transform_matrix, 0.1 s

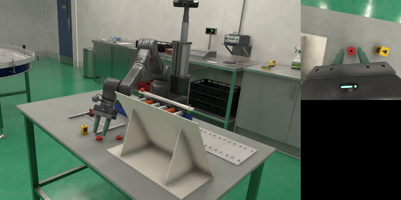R 800 302 43, 40 11 -91, 27 -96 0, 43. Base. Camera 1420 1218 569, -68 -66 -31, -71 71 6
matrix: 0.872 0.275 0.405 0.800 0.250 -0.962 0.113 0.302 0.420 0.002 -0.907 0.043; gripper: 0.043
base: 0.000 0.000 0.000

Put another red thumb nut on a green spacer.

matrix: 0.870 0.274 0.409 0.799 0.248 -0.962 0.118 0.301 0.426 -0.001 -0.905 0.022
